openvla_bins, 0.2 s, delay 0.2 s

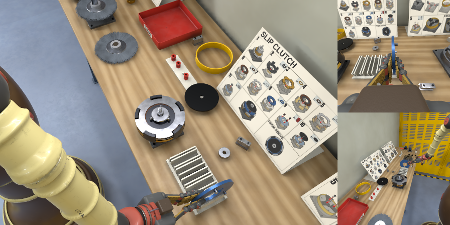R 83 249 833, 76 -5 64, 46 75 -48, 8. Base. Camera 962, 0 -54 -84

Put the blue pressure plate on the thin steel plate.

127 127 127 128 129 127 0 128 128 128
